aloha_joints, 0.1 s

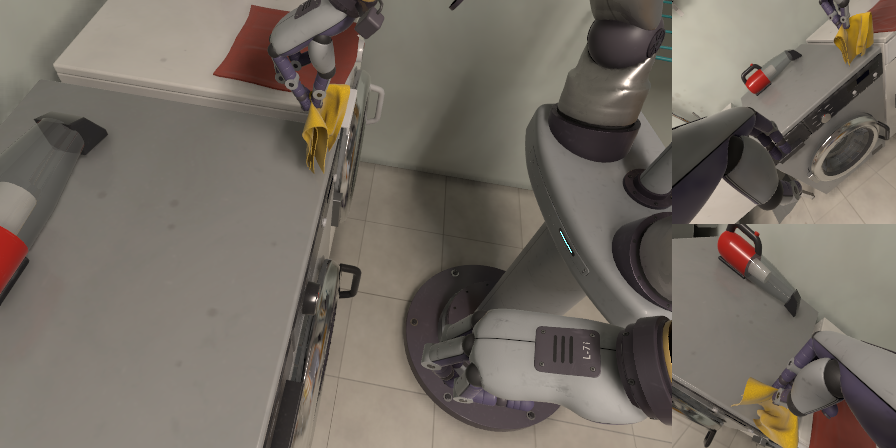R joints -31 37 91 -51 51 74, 580 -53 139, -13 3 -99, 96 -26 -13, 0, tips 16 43 137, 23 55 138, 5 54 138, -11 28 70. L joints 8 2 112 2 32 -37, 434 349 148, 0 0 -100, -93 37 -1, 40, tips 17 -23 137, 25 -80 138, 5 -80 138, -11 -31 88. Camera 607 453 574, -9 -55 -83, -100 8 5
[0.134, 0.038, 1.949, 0.033, 0.555, -0.647, 0.38, 0.017, -0.023, 0.137, 0.025, -0.080, 0.138, 0.005, -0.080, 0.138, -0.011, -0.031, 0.088, -0.544, 0.646, 1.588, -0.884, 0.898, 1.290, 0.00, 0.016, 0.043, 0.137, 0.023, 0.055, 0.138, 0.005, 0.054, 0.138, -0.011, 0.028, 0.070]

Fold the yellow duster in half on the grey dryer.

[0.135, 0.039, 1.949, 0.034, 0.555, -0.648, 0.38, 0.017, -0.022, 0.136, 0.025, -0.080, 0.138, 0.005, -0.080, 0.137, -0.011, -0.031, 0.088, -0.499, 0.761, 1.312, -0.671, 1.034, 1.041, 0.00, 0.022, 0.084, 0.115, 0.021, 0.032, 0.126, 0.005, 0.035, 0.125, -0.011, 0.028, 0.070]
